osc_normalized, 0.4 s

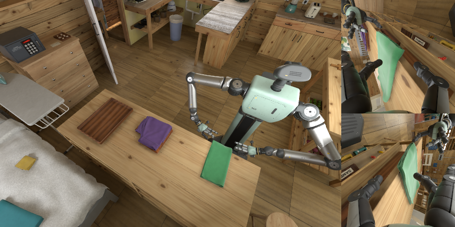R 285 -257 25, 23 84 -48, 13 46 88, 71, tips 0 -45 145, 23 103 129, 0 43 147, -23 102 129. L 290 3 29, 20 -82 -54, -13 52 -84, 72, tips 0 46 145, 23 -102 129, 0 -44 146, -23 -101 130. Base. Camera 1085 -239 1312, -53 -29 -80, -50 87 2

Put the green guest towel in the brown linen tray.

[0.000, 0.040, -0.064, 0.016, -0.002, -0.002, -0.13, 0.000, 0.000, 0.000, 0.000, 0.000, 0.000, 0.000, 0.000, 0.000, 0.000, 0.000, 0.000, -0.005, 0.018, -0.080, -0.087, -0.026, 0.015, -0.13, 0.000, 0.000, 0.000, 0.000, 0.000, 0.000, 0.000, 0.000, 0.000, 0.000, 0.000, 0.000, 0.000, 0.000, 0.000]
